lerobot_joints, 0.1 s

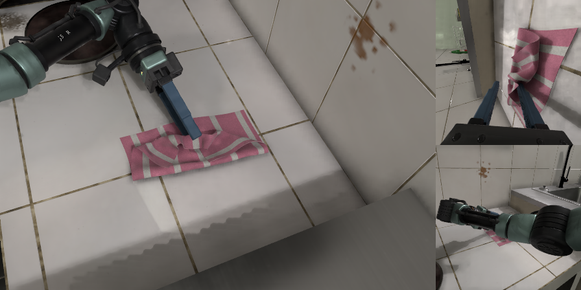R joints -4 54 -42 43 -29 -104 18, 631 -26 42, 23 -86 -45, 3 47 -88, 40. Torso joints 526. Camera 487 -367 559, 28 49 -83, 92 -39 9
{"j1.pos": -4.5, "j2.pos": 53.8, "j3.pos": -42.4, "j4.pos": 42.6, "j5.pos": -28.6, "j6.pos": -104.3, "j7.pos": 18.2, "grip.pos": 50, "t1.pos": 526.2}

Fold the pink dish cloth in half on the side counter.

{"j1.pos": -3.5, "j2.pos": 53.3, "j3.pos": -42.0, "j4.pos": 45.3, "j5.pos": -28.4, "j6.pos": -104.9, "j7.pos": 17.5, "grip.pos": 50, "t1.pos": 526.2}
